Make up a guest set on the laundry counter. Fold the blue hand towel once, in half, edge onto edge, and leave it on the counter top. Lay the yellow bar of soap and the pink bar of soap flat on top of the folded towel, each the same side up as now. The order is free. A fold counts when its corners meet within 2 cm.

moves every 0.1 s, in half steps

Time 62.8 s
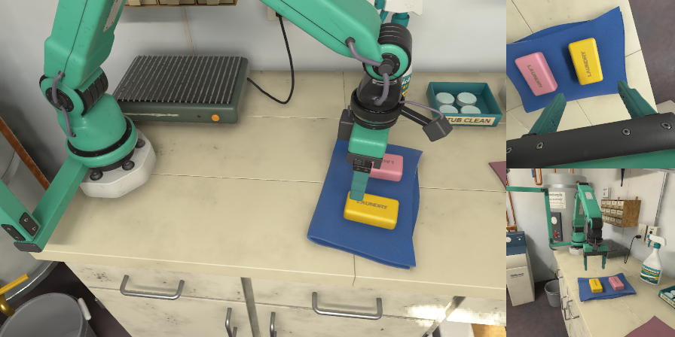C548 R535619353500600500466500406081

R416430526
R424444524
R445462518
R468480511
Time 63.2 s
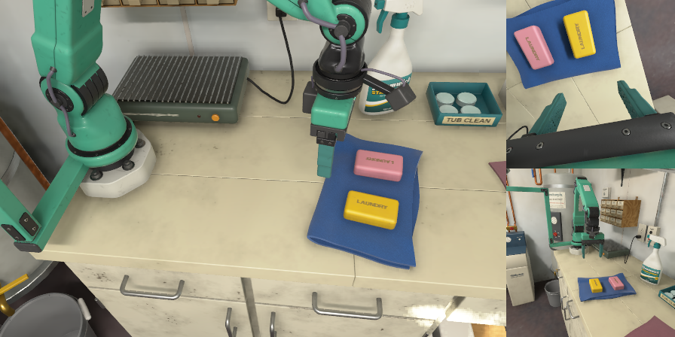C548 R524610357500600500466500406081

hold
hold
hold
hold
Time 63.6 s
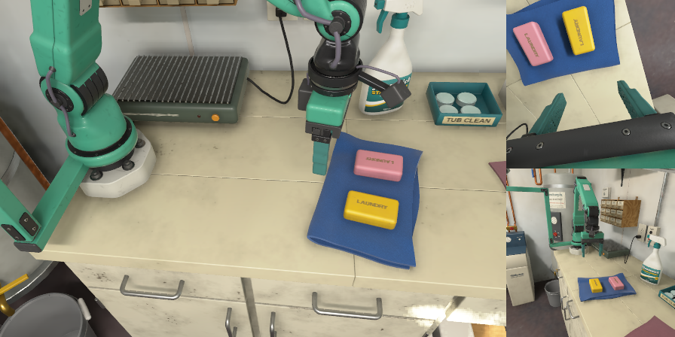C548 R522609357500600500466500406081

R500500500
hold
hold
hold
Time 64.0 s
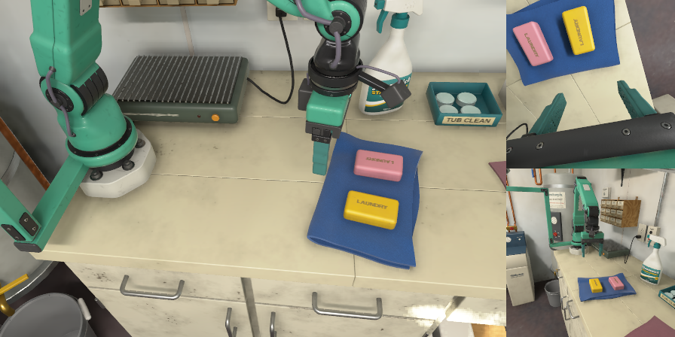C548 R522609357500600500466500406081

hold
hold
hold
hold
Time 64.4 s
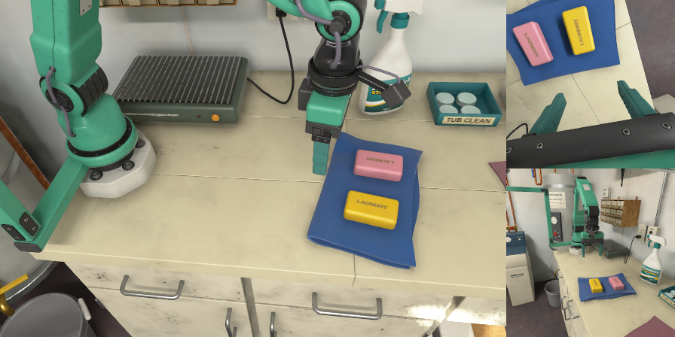C548 R522609357500600500466500406081

done
